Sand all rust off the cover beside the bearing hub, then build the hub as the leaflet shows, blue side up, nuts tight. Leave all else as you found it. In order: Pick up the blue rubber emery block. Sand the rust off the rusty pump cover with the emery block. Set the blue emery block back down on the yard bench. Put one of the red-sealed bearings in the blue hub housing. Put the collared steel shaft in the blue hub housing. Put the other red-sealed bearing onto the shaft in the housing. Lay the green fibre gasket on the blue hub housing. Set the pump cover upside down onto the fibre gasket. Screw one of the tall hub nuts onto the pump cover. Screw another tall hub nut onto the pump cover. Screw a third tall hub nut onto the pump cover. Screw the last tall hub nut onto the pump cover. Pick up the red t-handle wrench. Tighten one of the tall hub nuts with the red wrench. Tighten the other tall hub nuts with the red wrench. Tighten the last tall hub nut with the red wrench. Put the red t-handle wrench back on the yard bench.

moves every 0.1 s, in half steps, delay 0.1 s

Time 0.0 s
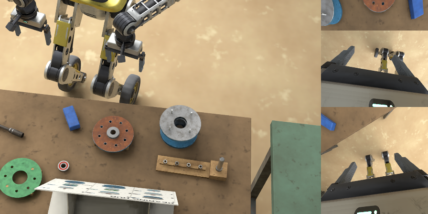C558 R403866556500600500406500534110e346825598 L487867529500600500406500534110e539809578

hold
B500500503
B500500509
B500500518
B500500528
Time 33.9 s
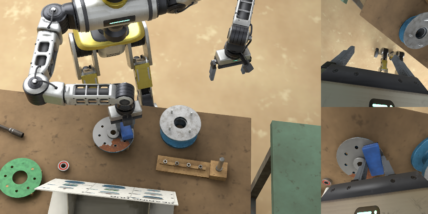C558 R487904486500600499597500524039e415853492 L578868520500600500404500474110e593810590

R509506463502510500500
R511506445500510498500
R507506456500510498500
R499506496500510500500
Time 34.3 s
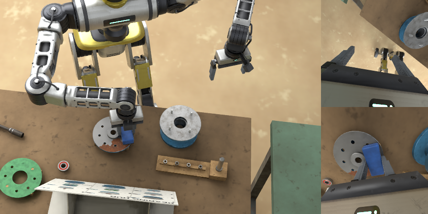C558 R488904479501600500598499518039e417853491 L578868520500600500404500474110e593810590

R495506521500508500500
R495506521
hold
R499506504
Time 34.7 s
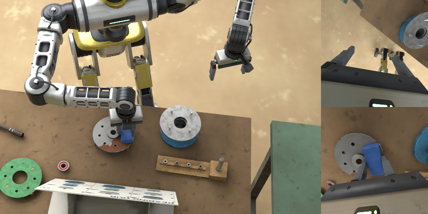C558 R488904481501600500599500514039e416854491 L578868520500600500404500474110e593810590

hold
R499506512500502500500
R497506530500506500500
R497506528500510500500
R499506496500510498500
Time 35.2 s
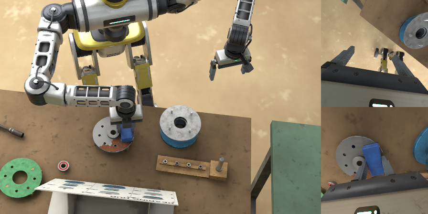C558 R487904485500600499599500511039e416854491 L578868520500600500404500474110e593810590

R503506462500510498500
R504506443500510500500
R501506455500510500500
R497506495500510500500
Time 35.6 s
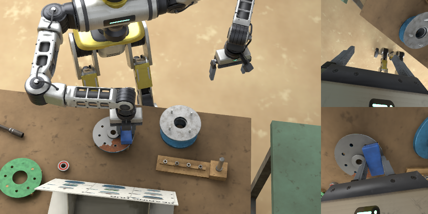C558 R488904479500600500600500504039e417854491 L578868520500600500404500474110e593810590

R497506528500510500500
R501506548500510500500
R502506535500510500500
R499506498500510500500
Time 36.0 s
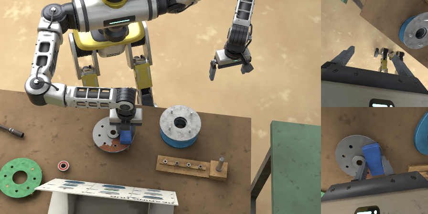C558 R488904482500600499600500497039e417854491 L578868520500600500404500474110e593810590

R497506462500512498500
R495506443500512498500
R494506455500510500500
R497506495500510500500
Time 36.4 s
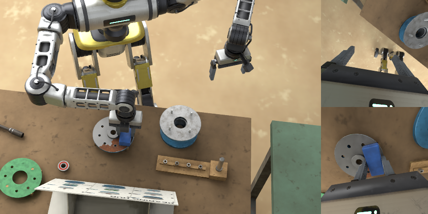C558 R488904477501600500599499489039e417854491 L578868520500600500404500474110e593810590

R503506530500510500500
R507506547500510500500
R506506534500510500500
R499506496500510500500
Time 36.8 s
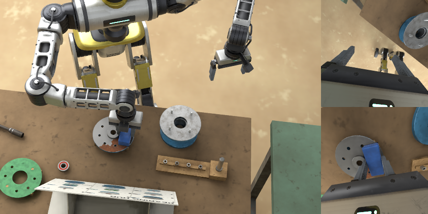C558 R488904480500600499598500482039e417854491 L578868520500600500404500474110e593810590

R493506463500510500500
R487506445500512500500
R488506456500512500500
R498506493500510500500
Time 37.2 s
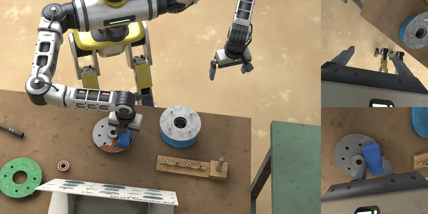C558 R487904476500600500597500474039e417854491 L578868520500600500404500474110e593810590

R506506528500510500500
R513506546500510500500
R512506534500510500500
R499506496500510498500
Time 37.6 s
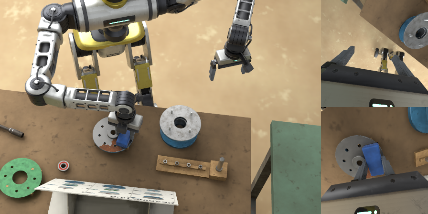C558 R488904480500600499594500466039e417854491 L578868520500600500404500474110e593810590

R486506464500510498500
R478506447500510500500
R481508458500510500500
R495506495500512500500
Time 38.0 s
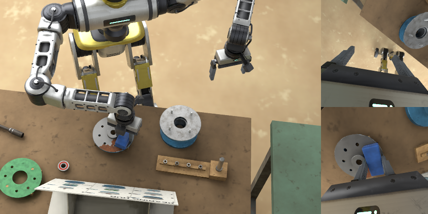C558 R486904473500600500591500459039e416854491 L578868520500600500404500474110e593810590

R510506525500510500500
R521506542500510500500
R517506533500510500500
R499506498500510500500
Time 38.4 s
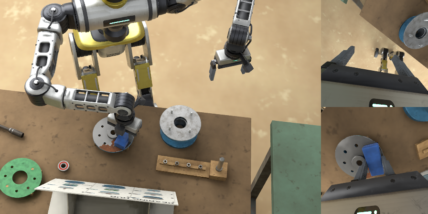C558 R487904477500600499588500453039e417854491 L578868520500600500404500474110e593810590

R481506467500510500500
R471506452500512500500
R474506463500510500500
R495506495500510500500
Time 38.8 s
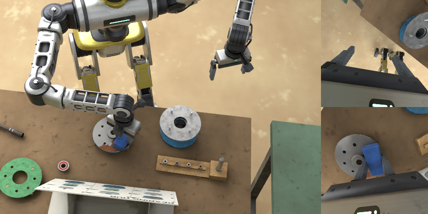C558 R485904472500600500584500446039e415854492 L578868520500600500404500474110e593810590

R515506522500510500500
R528506538500510500500
R522506530500510500500
R499506498500512500500
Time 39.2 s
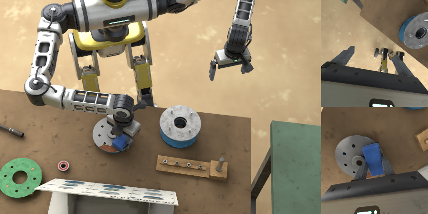C558 R487904476500600500580500440039e417854491 L578868520500600500404500474110e593810590

R476506472500510500500
R463506456500510500500
R469506466500510500500
R495506495500512500500
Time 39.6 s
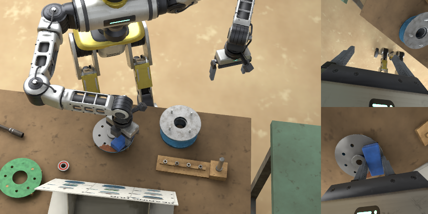C558 R483904471500600500575500434039e414854492 L578868520500600500404500474110e593810590

R520506521500512500500
R533506535500510500500
R525506525500510500500
R497506497500510500500
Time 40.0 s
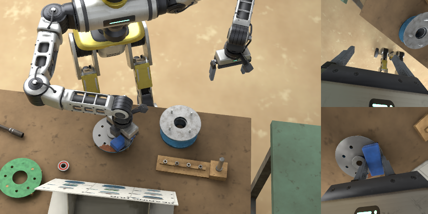C558 R487904474500600500570500428039e417855491 L578868520500600500404500474110e593810590

R473506475500510500500
R458506463500512500500
R464506471500510500500
R495506495500510500500
